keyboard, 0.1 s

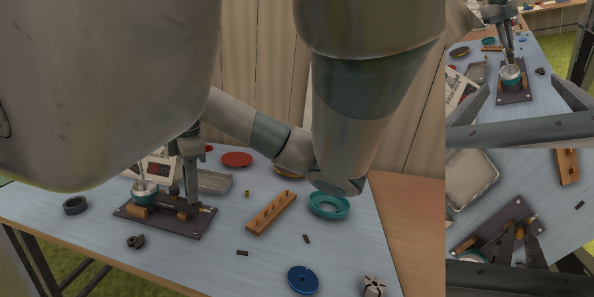R -86 350 485, -1 100 0, 38 0 -92, 20. L -349 302 554, 84 41 -35, -39 0 -92, 128. Base. Camera 431, -1 42 91, 100 2 0

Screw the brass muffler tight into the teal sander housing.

R> z15
